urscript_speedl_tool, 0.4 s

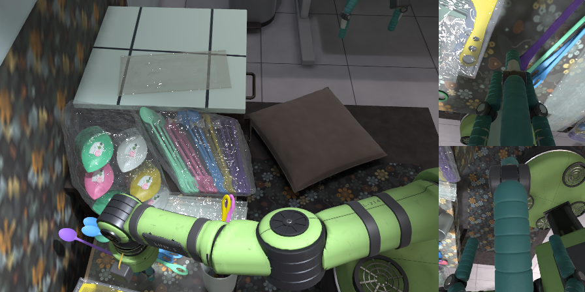R 272 492 683, 0 100 0, 74 0 67, 102. L -156 832 325, 2 100 1, -64 0 77, 24. Camera 888, 0 79 61, 100 0 0

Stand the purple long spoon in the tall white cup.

speedl(in_tool([0.000, 0.000, 0.000, 0.00, 0.00, 0.00]), a=5) # right
rq_move(0) # right
speedl(in_tool([-0.145, -0.030, -0.165, 0.13, -0.44, -0.52]), a=5) # left
rq_move(252) # left
